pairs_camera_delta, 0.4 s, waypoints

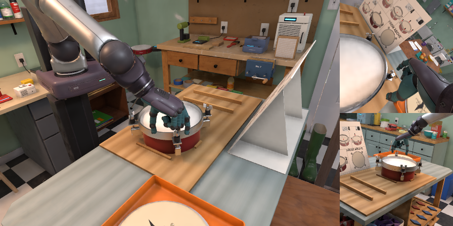R 1 47 611, 4 87 50, 99 2 -12, 52, tips 15 1 125, 15 93 125, 6 44 74, -10 40 66, -21 39 59. Base. Camera 469, -5 -86 -50

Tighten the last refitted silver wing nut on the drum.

position x=-39 y=+4 z=+0 grip=+3 thumb thumb_x=+0 thumb_y=-2 thumb_z=+0 index index_x=+0 index_y=+1 index_z=+0 middle middle_x=+0 middle_y=+0 middle_z=+0 ring ring_x=+0 ring_y=+0 ring_z=+0 little little_x=+0 little_y=+0 little_z=+0 | base forward=+0 left=+0 turn_left=+0.0
